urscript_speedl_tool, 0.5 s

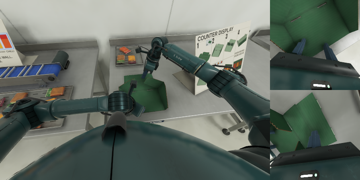R 51 446 455, -30 95 -4, 17 10 98, 0. L 9 463 258, 29 86 42, 82 0 -57, 62. Base. Head -8 52. Camera 481, 0 79 62, 100 0 0

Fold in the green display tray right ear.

speedl(in_tool([-0.031, 0.131, -0.025, -0.03, 0.09, -0.37]), a=5) # right
rq_move(255) # right
speedl(in_tool([0.000, 0.000, 0.000, 0.00, 0.00, 0.00]), a=5) # left
rq_move(110) # left
set_base([0.000, 0.000, 0.000])
set_head([0.00, 0.00])
